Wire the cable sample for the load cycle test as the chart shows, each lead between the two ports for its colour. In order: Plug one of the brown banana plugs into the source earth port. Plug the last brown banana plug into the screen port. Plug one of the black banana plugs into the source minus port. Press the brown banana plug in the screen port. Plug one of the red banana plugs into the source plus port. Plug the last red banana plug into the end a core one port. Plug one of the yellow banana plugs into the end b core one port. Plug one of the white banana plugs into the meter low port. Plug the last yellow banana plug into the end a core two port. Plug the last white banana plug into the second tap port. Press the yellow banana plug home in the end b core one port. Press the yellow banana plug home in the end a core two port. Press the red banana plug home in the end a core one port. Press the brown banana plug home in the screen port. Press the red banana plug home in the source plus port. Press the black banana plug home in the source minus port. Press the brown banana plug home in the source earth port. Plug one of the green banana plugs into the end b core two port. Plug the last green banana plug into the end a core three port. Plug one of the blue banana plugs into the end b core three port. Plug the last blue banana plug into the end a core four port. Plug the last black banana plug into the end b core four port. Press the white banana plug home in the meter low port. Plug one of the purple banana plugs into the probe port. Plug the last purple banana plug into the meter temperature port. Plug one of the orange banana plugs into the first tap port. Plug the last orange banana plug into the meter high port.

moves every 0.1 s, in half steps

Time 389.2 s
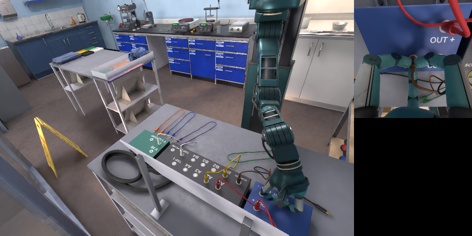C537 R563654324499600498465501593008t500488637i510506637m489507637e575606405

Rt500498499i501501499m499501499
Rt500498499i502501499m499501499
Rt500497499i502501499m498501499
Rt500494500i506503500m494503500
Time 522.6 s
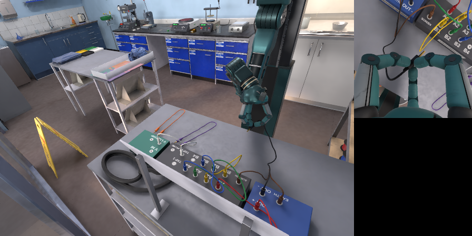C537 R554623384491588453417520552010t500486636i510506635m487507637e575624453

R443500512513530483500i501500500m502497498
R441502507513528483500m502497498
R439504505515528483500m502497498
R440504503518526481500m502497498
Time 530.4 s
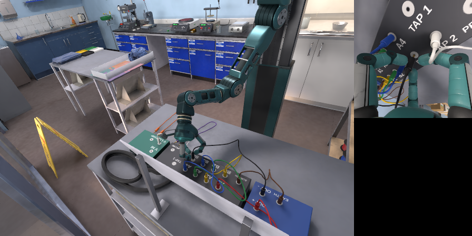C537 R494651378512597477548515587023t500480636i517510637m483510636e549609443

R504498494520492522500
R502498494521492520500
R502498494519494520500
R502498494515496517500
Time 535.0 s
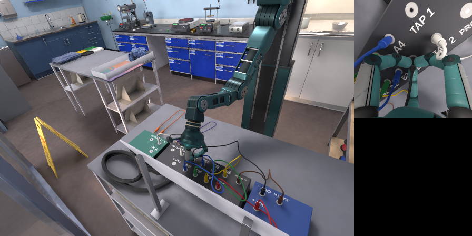C537 R494654377495600495540507591007t500489636i510506637m488507636e554610438

Rt500511492i485491487m516491487
Rt500510493i485492488m515491489
Rm516491488
hold
R500496498
R500494498
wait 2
R500496498t500509493i487492488m514492489
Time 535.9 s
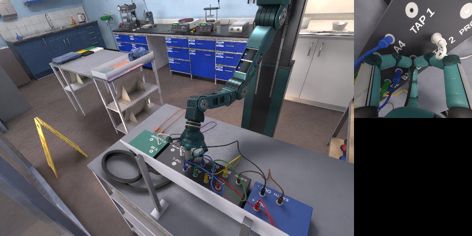C537 R494654377494600495540507591007t500489636i509505637m488507637e554610438

R500498498t500502497i495497494m507496494
Rt500494500i504503498m498501498
Rt500492500i508505499m494503499
Rt500492501i509505500m493504500
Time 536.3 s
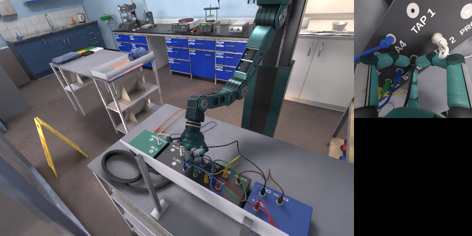C537 R494654377494600495540507591014t500484636i513507635m487508636e554609438

Rt500494500i507504501
R500502502t500496500i505503501m498501501
hold
hold
hold
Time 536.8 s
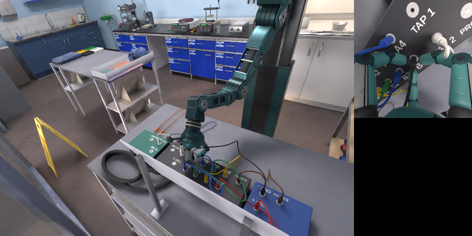C537 R494654377494600495540507591027t500478636i520511636m482510637e554610438

R500486500
R500468502t500501500i499500500
R498448504
R500438506t500502500i499499500
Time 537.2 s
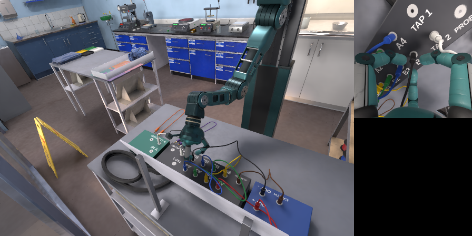C537 R494648377494600494540508591027t500478636i519511636m482510637e553609438

R499436512502496500500i499499500
R498444520502492500500
R496458524502482498500i499499500
R494470526504470496500
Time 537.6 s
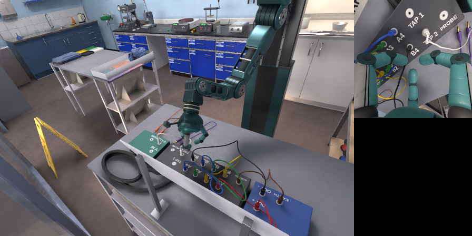C537 R494636381494600495534507594025t500480636i518511636m482510637e550607438

R492478531504464496500
R491484535504464496500
R489486543504466496500
R484490549504466496500
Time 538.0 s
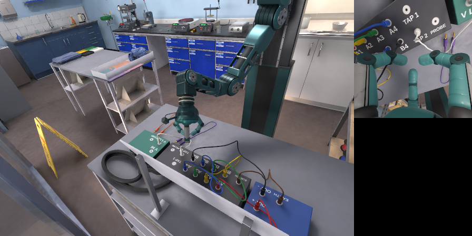C537 R492632389497600497508503600024t500480636i518510636m482510637e544604440

R482494557504466496500
R479496561504470496500
R482498551504478498500
R487498533502484498500
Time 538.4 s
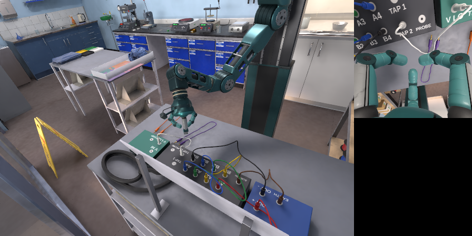C537 R488631401499600499486501599024t500480636i518510636m482510637e539602445

R495498516
R498500506
R500502500502500500500
hold
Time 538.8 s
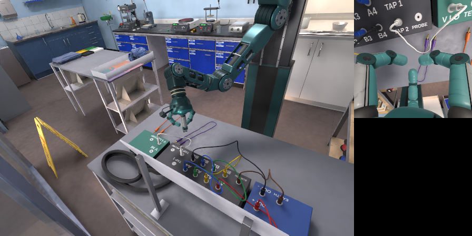C537 R487631403500600500483500599024t500480636i518510636m482510637e538601446

hold
hold
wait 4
R502502500
R502502498 B500500499
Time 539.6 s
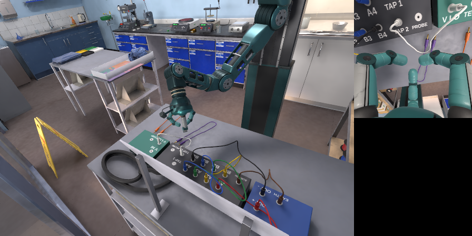C537 R487631403500600500483500599024t500480636i518510636m482510637e538601446

R502500498 B500500498
R502498498 B500500497
R502500498 B500500496
R502500496500498500500 B500500494
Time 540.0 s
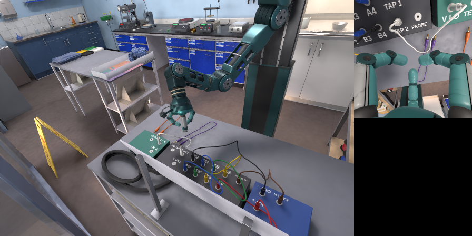C537 R487631403500600500484500599024t500480636i518510636m482510637e538601446

R504500494 B500500493
R505500492 B500500492
R507500490500498500500 B500500492
R509500487500496500500 B500500491
